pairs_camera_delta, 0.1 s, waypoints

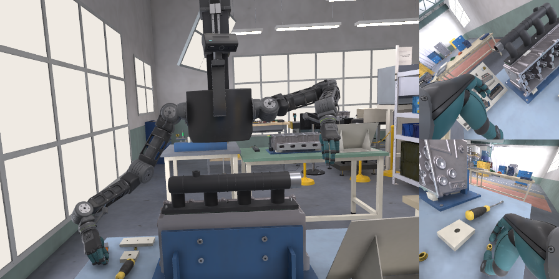R -390 469 1115, 44 88 18, 24 7 -97, 12, tips 17 26 107, 18 64 108, 6 43 74, -10 40 66. L 453 74 1128, 4 99 12, 18 -13 98, 80, tips 15 1 124, 23 -95 125, 6 -95 126, -10 -40 66. Base. Camera 583, -5 -99 -12

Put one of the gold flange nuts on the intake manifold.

R: position x=+2 y=+2 z=+0 rotation rx=-0.2 ry=+0.0 rz=+0.3 grip=-4 thumb thumb_x=+1 thumb_y=+4 thumb_z=+0 index index_x=+0 index_y=+1 index_z=+0 middle middle_x=+0 middle_y=+0 middle_z=+0 ring ring_x=+0 ring_y=-1 ring_z=+0 | L: position x=-1 y=+1 z=+0 rotation rx=+0.6 ry=-0.6 rz=-0.3 grip=-1 thumb thumb_x=+0 thumb_y=+0 thumb_z=+0 index index_x=+0 index_y=+0 index_z=+0 middle middle_x=+0 middle_y=+0 middle_z=+0 ring ring_x=+0 ring_y=+0 ring_z=+0 | base forward=+0 left=+0 turn_left=+0.0
